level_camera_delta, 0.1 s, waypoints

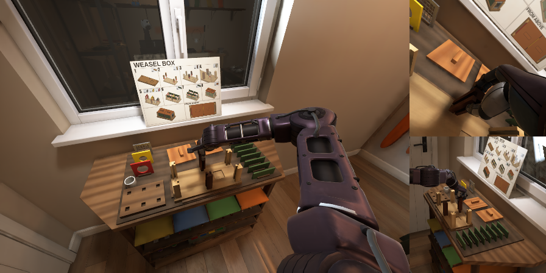R -13 462 459, 0 100 0, -27 0 96, 19, tips 12 23 105, 20 53 106, 5 55 105, -8 34 50, -18 34 45. Base. Head -27 37. Camera 588, 0 61 79, 100 0 0

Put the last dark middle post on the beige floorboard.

R502505502500504501485t501508498i499495499m501498500r500499501l500500500 B500500500 E505503
